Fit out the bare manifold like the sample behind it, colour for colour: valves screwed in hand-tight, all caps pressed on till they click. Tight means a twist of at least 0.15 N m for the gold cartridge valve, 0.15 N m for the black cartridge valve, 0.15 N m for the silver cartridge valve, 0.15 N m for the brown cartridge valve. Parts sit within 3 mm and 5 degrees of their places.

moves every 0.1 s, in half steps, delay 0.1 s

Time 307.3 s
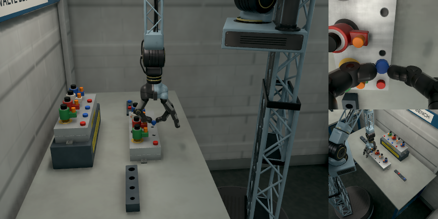C523 R493646546500600500599500511014t500479658i530595676m500516661r470595676e503462545

R500532500e503534464
R502512499e505514480
Rt500504498i500502499m500495497r500502499e504502491
Rt500503498i500506497m500496498r500506497e503500495
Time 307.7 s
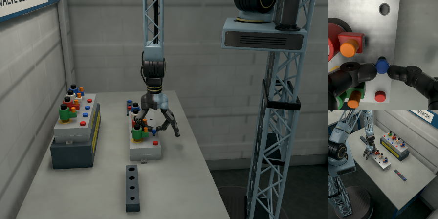C523 R493654545500600500599500511014t500479658i530595676m500516661r470595676e502470538

Ri500510495r500510495
R500502500t500504498i500509495m500494497r500510495
R501504502t500506497i500502499m500491496r500503499e501506496
R501508502i500496502r500496502e502508491
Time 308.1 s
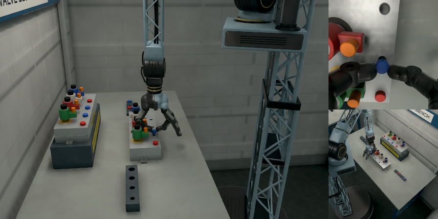C523 R493654545500600500599500511014t500479658i530603672m500516661r470603672e502470537

R501510502i500493504e500510492
R501510502i500493504m500491495r500495502e500512492
R501510502r500495502e498510494
R500510500e498510494
